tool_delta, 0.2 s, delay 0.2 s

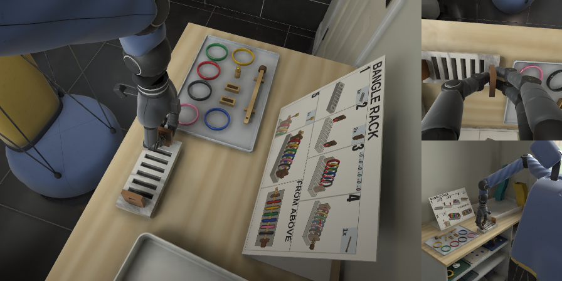R -81 611 365, 1 100 1, 31 -1 95, 3, tips 0 -13 175, 15 13 177, -15 13 178. Base. Camera 678, 5 86 50, 100 -6 0

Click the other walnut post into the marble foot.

R501499510500500500497t500526486i500477489m500477489 B500500500
